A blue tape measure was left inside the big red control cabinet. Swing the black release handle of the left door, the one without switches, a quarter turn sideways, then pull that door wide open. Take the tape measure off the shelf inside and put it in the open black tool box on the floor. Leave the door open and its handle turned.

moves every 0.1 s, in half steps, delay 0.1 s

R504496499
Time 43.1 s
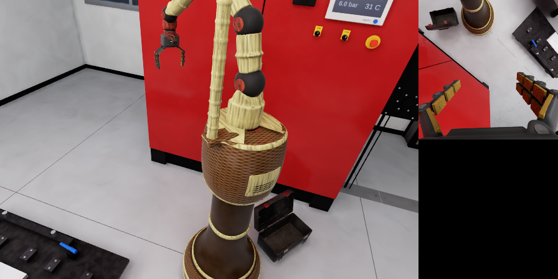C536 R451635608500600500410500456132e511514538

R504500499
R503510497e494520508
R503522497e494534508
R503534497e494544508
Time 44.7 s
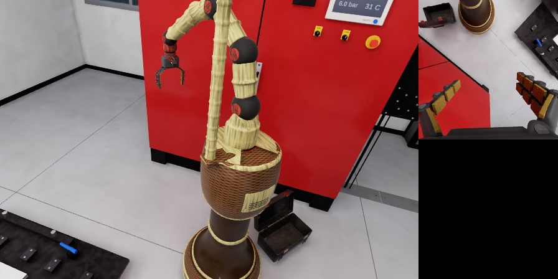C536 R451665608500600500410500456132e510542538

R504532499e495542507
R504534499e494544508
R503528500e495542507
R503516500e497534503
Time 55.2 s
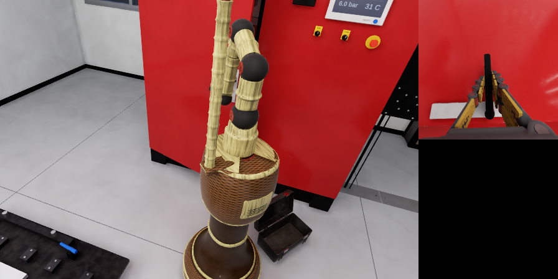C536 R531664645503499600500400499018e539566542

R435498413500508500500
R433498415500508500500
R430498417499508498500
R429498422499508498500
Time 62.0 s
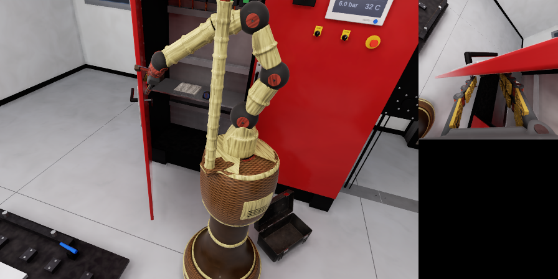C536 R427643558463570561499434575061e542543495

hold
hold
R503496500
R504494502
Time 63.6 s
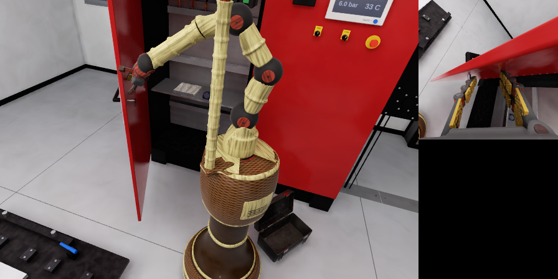C536 R404643555453565560496431572061e528546497

R396494487504490507500
R392496489504492507500
R391496494504492507500
R391496497505492506500
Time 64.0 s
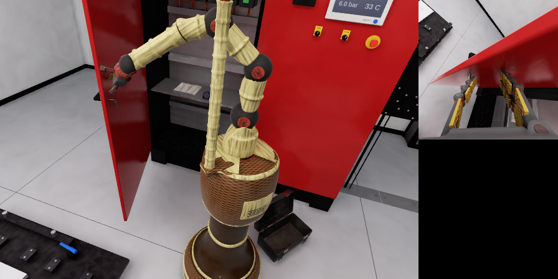C536 R380643553447562558495429570061e511551499

R395494502505492506500
R395494504505494509500
R396494509504494510500
R399494512504492510500
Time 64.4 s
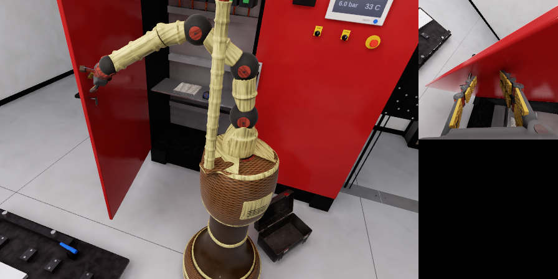C536 R355643554442558558495427568061e493558501

R406494514505494509500
R411496514504494507500
R418496516504494507500
R424494519504494510500
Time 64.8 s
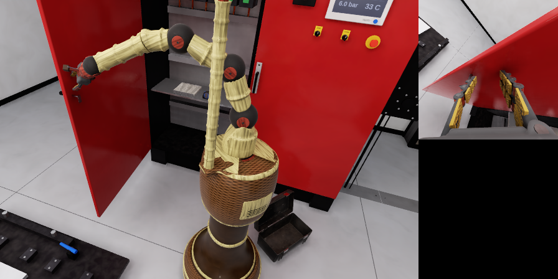C536 R334644557437554556495425566061e477568503

R432494517504496510500
R439494516504496507500
R446496518504496507500
R452496518504496507500
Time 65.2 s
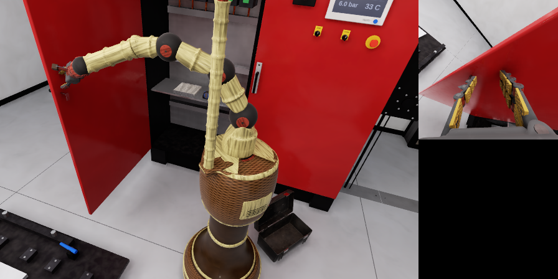C536 R318643561433549555497423564061e466577506

R458496516502496506500
R464494513502496506500
R472494511502498506500
R478494508
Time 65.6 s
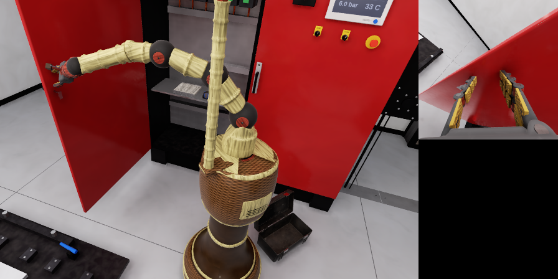C536 R308644564430546555498422563061e459585508

R490494504501498504500
hold
hold
R507494499
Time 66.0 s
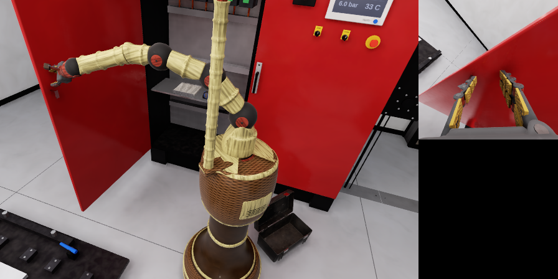C536 R305643565429544554499422562061e457588509

hold
hold
hold
R507496496
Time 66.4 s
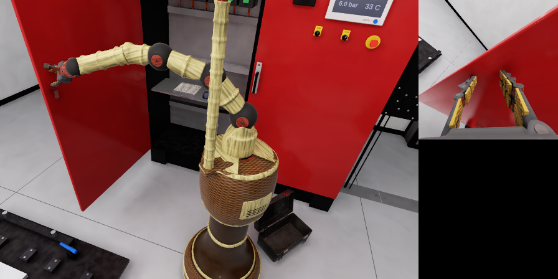C536 R305644565429544554499422562061e456588509

R507496496
hold
hold
R536496519508502491500
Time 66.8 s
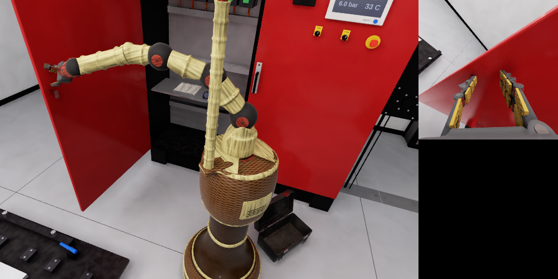C536 R305644565429544554499422562061e457588509

R570496540514504482500
R591494553518502479500
R598496558520502477500
R598498560521504476500
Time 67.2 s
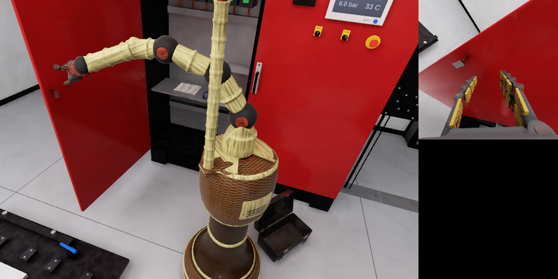C536 R319644574435547560489416553061e463581511

R597500559521504476500
R597502559520504477500
R598500558520502477500
R600498556521502479500
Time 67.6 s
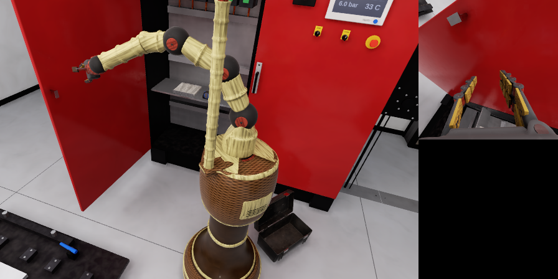C536 R340645586444547569476412540061e472573513

R601498558521502479500
R600500559520502480500
R598500558520500480540
R598500558518500479540
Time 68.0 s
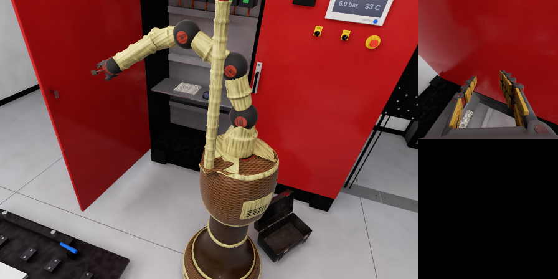C536 R361645599451543575462411526061e482566516

R598500555517498480540
R598500555518498481540
R600500556518498481540
R597498556515498481540
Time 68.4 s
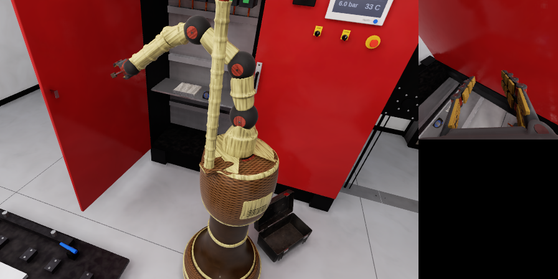C536 R382646611455539580449415513072e492562518

R597498556514498482540
R596498555514496482535
R597498553514496482500
R598496555514496482500
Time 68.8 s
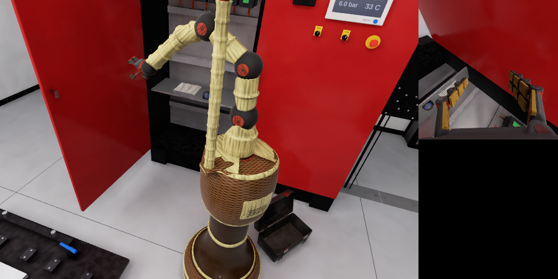C536 R402646624457536583438422502107e503559521

R598498555513496481500
R597496553511496482500
R596494552511494482500
R599494552510494481500
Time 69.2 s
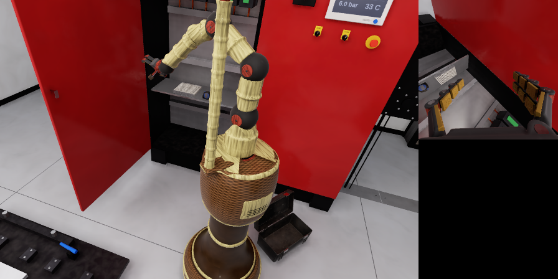C536 R423646636458534584428432492120e513557523

R599492552508496482500
R599494552508496482500
R599490552508496482500
R599490549507496481500
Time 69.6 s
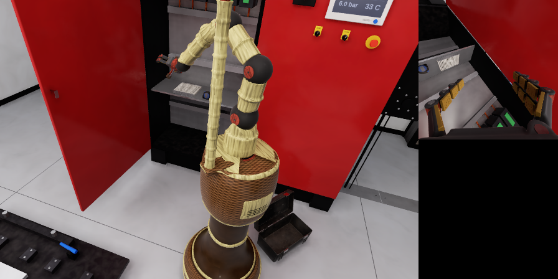C536 R444646647459534585419444484120e523556524

R599488549505496482500
R599488549505496482500
R600488551504498480500
R600488551504498480500
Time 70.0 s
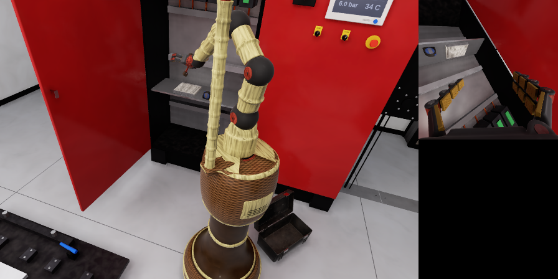C536 R466644658461536584413457478120e531556525

R599486549503498482500
R600486548501500480500
R600482551501500480500
R599482549501502480500
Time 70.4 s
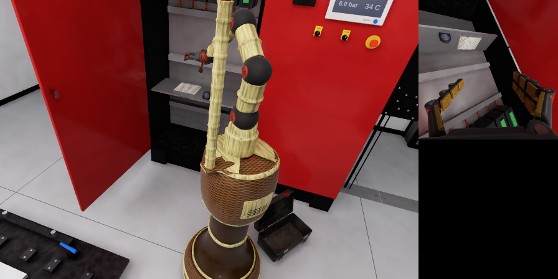C536 R487641669465541584408471475120e537554528

R599478549500504479500
R596476549497506479500
R593474549496510477500
R583474547496512480500
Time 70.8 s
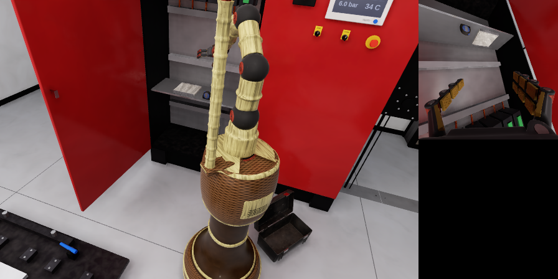C536 R508638681474547584404486478120e541551533

R572474540496512480500
R560478532495512483500
R546478526497510487500
R527484513499508493500
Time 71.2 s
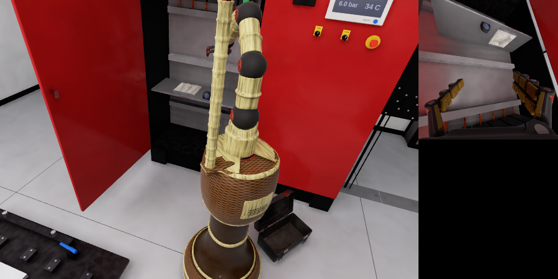C536 R523634689487553584401498486120e543549538

R511490504500504497500
hold
hold
hold
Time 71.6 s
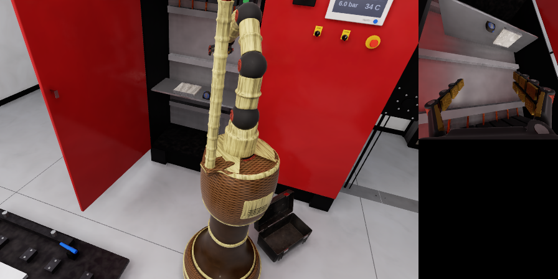C536 R525633691490553584401500488120e543549539

R499500498
R500508497e498514507
R500516497e498522507
R500522497e498530510
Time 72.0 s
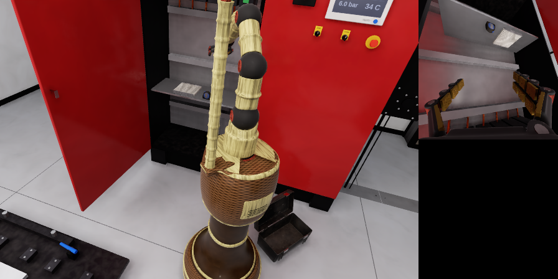C536 R525635691490553584401500488120e543551539

R500530497e498536510
R500536497e498544507
R500544497e498552507
R499544496e498552507
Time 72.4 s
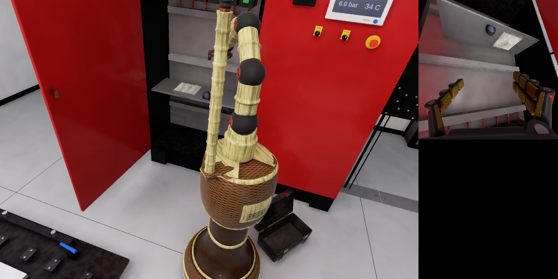C536 R525643691490553584401500488120e543558539

R499542496e498548507
R500538497e498546507
R500540497e499548508
R500540497e499548508
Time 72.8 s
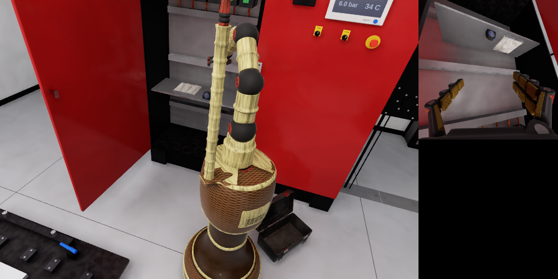C536 R525653691490553584401500488120e543568539

R500538497e499546508
R500538497e499546508
R500540497e499546508
R500538497e499544508
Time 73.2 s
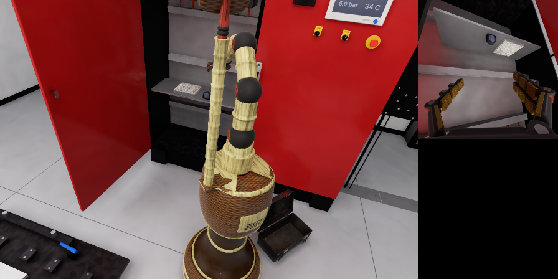C536 R525662691490553584401500488120e543578539

R500534497e498542507
R500532497e498540507
R500534497e498540510
R500534497e498542510
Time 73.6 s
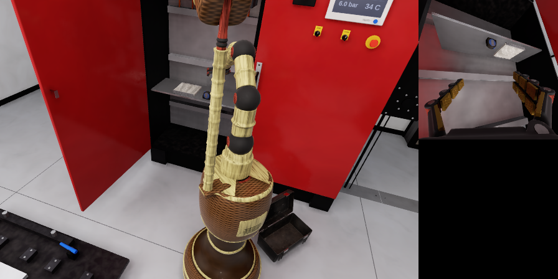C536 R525671691490553584401500488120e543587539

R500536497e499542508
R500534497e498542507
R500534497e498540507
R500534497e499540508
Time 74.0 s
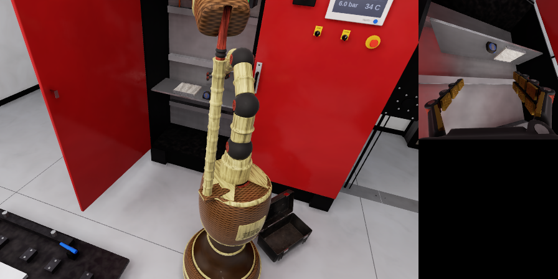C536 R525679691490553584401500488120e543595539

R500534497e499540508
R500532497e498540507
R500534497e498542507
R500536497e499544508
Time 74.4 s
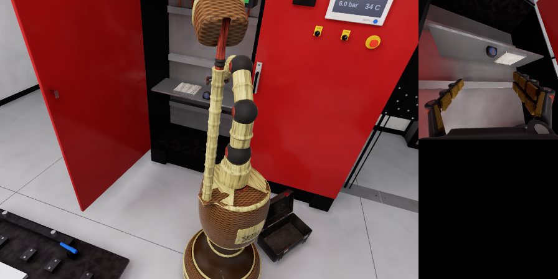C536 R525687691490553584401500488120e543603539

R500538497e498544510
R500536497e499542508
R500534497e499540508
R500532497e498538507
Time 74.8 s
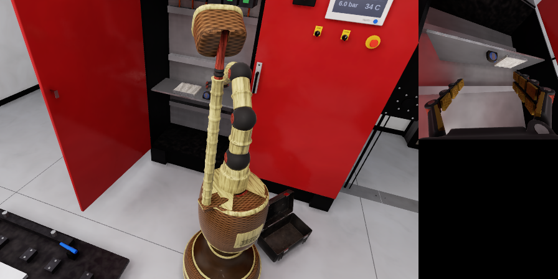C536 R525696691490553584401500488120e543612539

R500532497e498538507
R500532497e499538508
R499530498e499538508
R499530498e498538507
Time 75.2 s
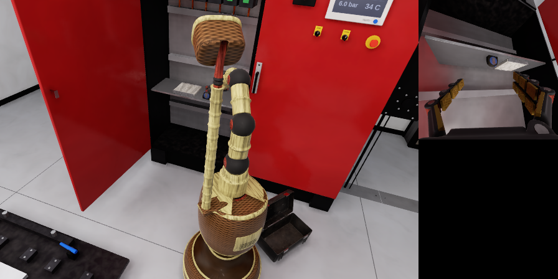C536 R525704691490553584401500488120e543620539

R500530497e498536507
R500526497e500532506
R502516499e498524507
R500508497e498514507
